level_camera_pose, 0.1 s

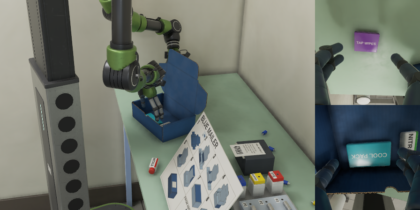R -27 983 1725, 12 99 10, 56 2 -83, 106, tips 0 -62 145, 12 61 147, -12 61 147. L 69 966 2021, -5 100 -4, 20 -3 -98, 86, tips 0 52 145, 12 -51 147, -12 -51 147. Base. Camera 1043, 0 48 87, 100 0 0
R493746681512599510556502417106t500500500i500500500m500500500 L517741755495600496520497402086t500500500i500500500m500500500 B500500500

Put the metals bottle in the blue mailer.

R493732680511599511562502421105t500502500i500498500m500498500 L517741755495600496520497402087t500501500i500499500m500499500
